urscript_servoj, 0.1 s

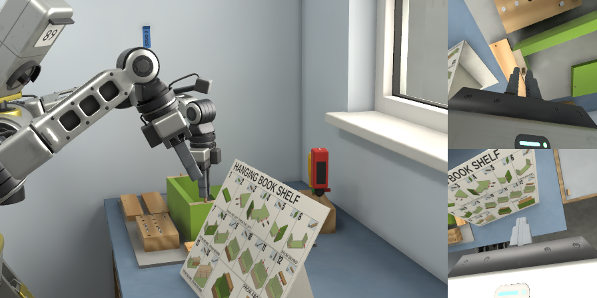R joints 136 84 -103 95 -87 98 11, 417 -480 332, 42 0 -91, 0 -100 0, 0. L joints 103 6 -108 65 108 -81 26, 523 11 149, 1 0 -100, 49 87 0, 14. Torso joints 357. Base. Camera 246 -1538 613, 20 95 -22, 98 -21 -3
servoj([2.3743, 1.4577, -1.7969, 1.6533, -1.5159, 1.7101, 0.1922]) # right
rq_move(255) # right
servoj([1.8033, 0.1115, -1.8774, 1.1374, 1.8916, -1.4098, 0.4567]) # left
rq_move(223) # left
set_torso([0.357])
set_base([0.000, 0.000, 0.0000])

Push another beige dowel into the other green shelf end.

servoj([1.8183, 0.1131, -1.8646, 1.1373, 1.8989, -1.4304, 0.4568]) # left
set_base([0.000, 0.000, 0.0003])
